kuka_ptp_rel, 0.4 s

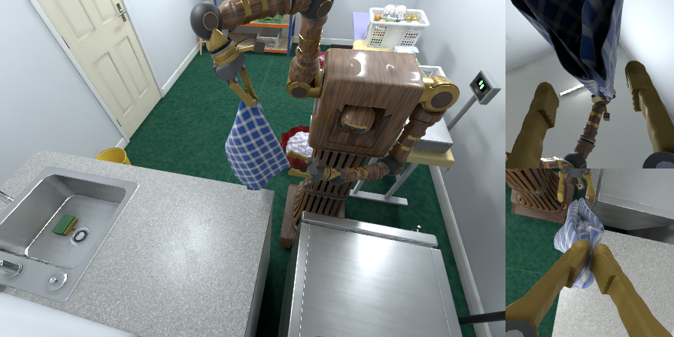R joints 165 -6 -51 88 -145 105 -136, 356 -359 1406, 3 44 -90, 100 -4 1, 2. L joints 14 -1 124 100 127 20 70, 327 -223 1124, 19 -88 44, 98 21 0, 70. Torso joints 511. Camera 876 -213 1796, -58 -17 -79, -23 97 -4

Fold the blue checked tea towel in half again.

R: PTP_REL {A1 0.08, A2 -0.03, A3 -0.02, A4 0.07, A5 -0.03, A6 0.01, A7 -0.03}
R: GRIP(0.0)
L: PTP_REL {A1 5.42, A2 -1.76, A3 -2.36, A4 -3.27, A5 3.18, A6 0.35, A7 1.46}
